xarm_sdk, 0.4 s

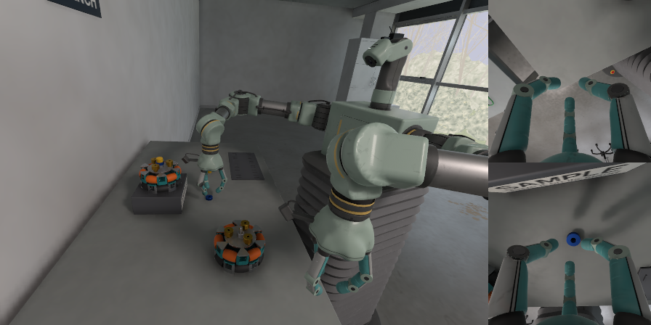R 531 -222 49, 1 4 -100, -82 -57 -3, 42, tips 0 -29 146, 25 14 147, -25 15 147. L 483 326 167, 0 0 -100, -29 -96 0, 34, tips 0 25 146, 21 -12 146, -22 -13 146. Base. Camera 756 522 513, -40 -82 -41, -91 41 7
right.set_servo_cartesian([531.0, -222.4, 49.2, -178.5, 1.6, -55.1])
right.set_gripper_position(250)
right.move_thumb(0.0, -28.7, 146.5)
right.move_index(25.5, 14.4, 146.6)
right.move_middle(-24.7, 14.6, 146.8)
left.set_servo_cartesian([483.1, 326.0, 167.3, 179.8, 0.0, -16.7])
left.set_gripper_position(202)
left.move_thumb(0.0, 25.1, 146.3)
left.move_index(21.2, -12.4, 146.2)
left.move_middle(-21.7, -12.5, 146.4)
base.move(0.0, 0.0, 0.0)

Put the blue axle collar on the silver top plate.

right.set_servo_cartesian([531.2, -231.8, 43.5, -180.0, -0.2, -54.6])
right.set_gripper_position(252)
right.move_thumb(0.0, -28.5, 146.4)
right.move_index(25.6, 14.1, 146.1)
right.move_middle(-25.0, 14.8, 146.8)
left.set_servo_cartesian([482.0, 333.6, 169.9, 179.8, -0.1, -15.4])
left.set_gripper_position(203)
left.move_thumb(0.0, 25.1, 146.2)
left.move_index(21.2, -12.2, 146.0)
left.move_middle(-21.7, -12.6, 146.3)
